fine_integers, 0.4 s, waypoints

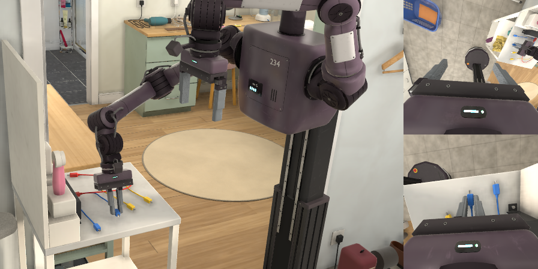R 498 -218 41, 6 34 -94, 98 -18 0, 14. L 520 179 528, 0 0 -100, 0 -100 0, 110. Base. Camera 1254 1079 968, -58 -71 -40, -79 61 7
49809,-21826,4105,-22244,-18495,-3893,1398,51953,17870,52757,-31404,4,33,11000,0,0,0

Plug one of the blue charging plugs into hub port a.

50815,-26190,7516,-27834,-10577,-4860,0,51876,17821,52792,-31411,1,10,11000,17,-10,3
